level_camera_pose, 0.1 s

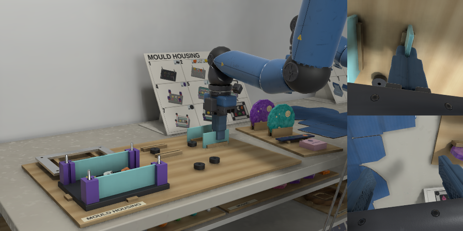R 444 204 1402, 0 100 0, -77 0 -63, 94. L 136 304 1130, 0 100 0, 58 0 -82, 4. Base. Camera 345, 0 21 98, 100 -1 0
R611551601500600500423500437094 L534576533500600500558500418004 B500500500

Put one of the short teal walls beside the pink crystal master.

L534574532500600500558500418000
